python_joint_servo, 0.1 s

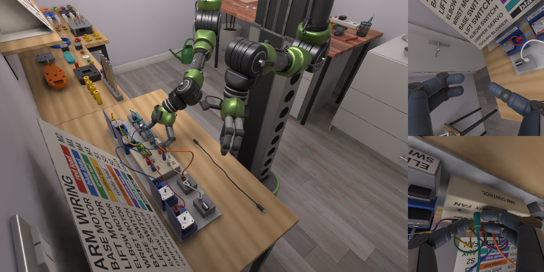R joints -42 -2 76 -60 -58 -39, 501 21 862, 57 33 -75, -53 85 -3, 18, tips 0 -18 129, 12 15 130, -12 19 131. L joints 7 -17 129 -2 -97 45, 445 334 1067, 57 55 -61, -29 -56 -77, 37, tips 0 27 129, 12 -26 131, -12 -27 130. Torso joints 795. Base. Camera 721 608 1502, -43 -57 -70, -81 59 2
right.servo_j([-0.725, -0.037, 1.324, -1.041, -1.011, -0.678])
right.gripper.move(0.018)
right.move_thumb(0.000, -0.018, 0.129)
right.move_index(0.012, 0.015, 0.130)
right.move_middle(-0.012, 0.019, 0.131)
left.servo_j([0.117, -0.298, 2.249, -0.026, -1.691, 0.785])
left.gripper.move(0.037)
left.move_thumb(0.000, 0.027, 0.129)
left.move_index(0.012, -0.026, 0.131)
left.move_middle(-0.012, -0.027, 0.130)
torso.move(0.795)
base.move(0.000, 0.000, 0.000)

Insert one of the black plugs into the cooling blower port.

right.servo_j([-0.727, -0.045, 1.343, -1.035, -1.019, -0.688])
right.move_index(0.012, 0.016, 0.130)
right.move_middle(-0.012, 0.017, 0.131)
left.servo_j([0.117, -0.298, 2.248, -0.026, -1.691, 0.785])
left.move_index(0.012, -0.026, 0.130)
